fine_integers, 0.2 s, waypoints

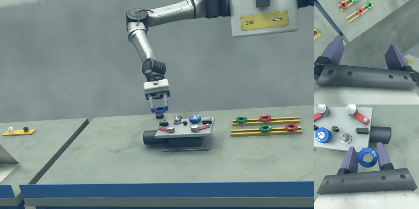R 630 -407 127, 72 18 -67, 24 -97 0, 43. L 474 154 477, 19 -47 -86, -65 -72 25, 94. Camera 2086 7 710, -90 -26 -35, -22 96 -16
63033,-40707,12703,-27686,-3344,-12204,4264,47417,15391,47677,25507,-8867,4904,9400

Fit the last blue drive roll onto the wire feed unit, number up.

63234,-37408,13598,-28242,-1839,-12545,3372,47454,15385,47688,25506,-8866,4913,9400
